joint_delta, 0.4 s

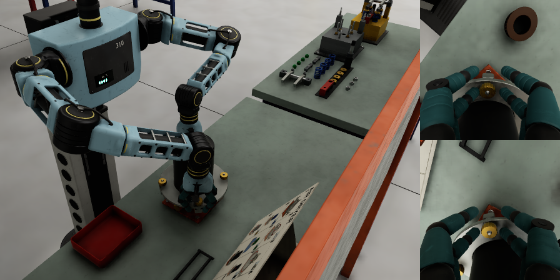R joints 91 23 -111 78 -82 68 22, 519 -91 107, -3 5 -100, -86 -51 0, 31, tips 18 -23 131, 19 23 131, -19 23 131, -19 -24 131. L joints 79 39 -101 122 -110 77 132, 358 85 107, 4 -4 -100, 69 72 0, 30, tips 19 23 131, 19 -23 131, -19 -24 131, -19 23 131. Torso joints 733. Base. Camera 971 -743 953, -43 67 -61, 83 56 3

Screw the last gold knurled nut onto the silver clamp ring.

R494492505484500504428500i500500500m500500500r500502500 L489492511505490516614501t500500500i500500500m500503500r500500500 B500500500
